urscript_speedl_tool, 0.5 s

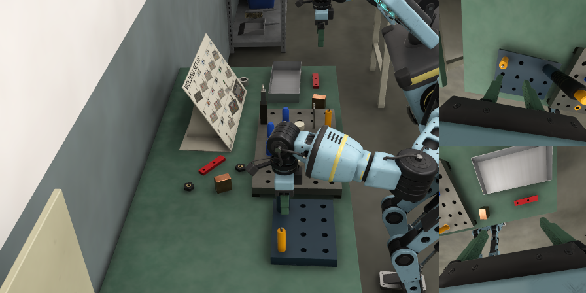R 321 929 1959, 0 100 -1, 12 1 99, 110. L 101 989 1087, 1 100 0, 12 0 99, 42. Base. Camera 1165, -4 59 81, 100 7 0

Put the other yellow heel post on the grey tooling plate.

speedl(in_tool([0.000, 0.000, 0.000, 0.00, 0.00, 0.00]), a=5) # right
rq_move(0) # right
speedl(in_tool([0.013, -0.050, 0.063, 0.00, 0.00, 0.00]), a=5) # left
rq_move(157) # left
set_base([0.000, 0.000, 0.000])
